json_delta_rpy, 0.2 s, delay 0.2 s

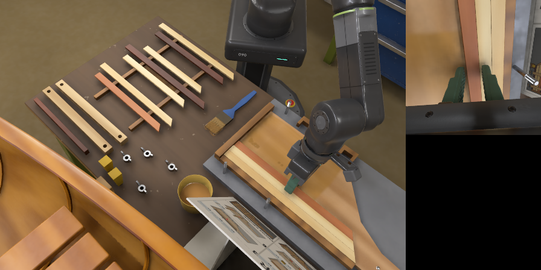R 653 80 48, 18 -13 -97, 79 -57 22, 24. Base. Camera 1040 -97 846, -52 -6 -85, -14 99 2

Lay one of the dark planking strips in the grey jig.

{"arm": {"position": {"x": -1.9, "y": -2.6, "z": 6.1}}}
